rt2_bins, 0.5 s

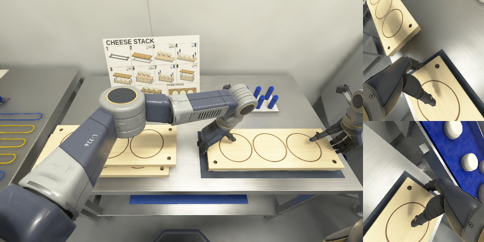R 458 -543 62, -3 40 -92, 0 -92 -40, 93, tips 15 -12 123, 21 96 127, 4 95 126, -12 106 122, -28 104 102. L 457 -138 64, -2 -39 -92, 2 -92 39, 96, tips 15 12 123, 21 -100 126, 4 -99 126, -13 -107 122, -28 -104 102. Base. Head 0 52. Camera 110 -3 636, 62 0 -78, 0 -100 0

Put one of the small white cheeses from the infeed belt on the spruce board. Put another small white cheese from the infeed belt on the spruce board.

0 128 128 152 127 127 130 0 128 124 126 128 139 125 128 142 125 128 133 125 128 131 126 130 141 155 128 128 127 1 128 133 125 128 121 125 129 117 125 128 124 125 128 123 125 128 128 128 128 128
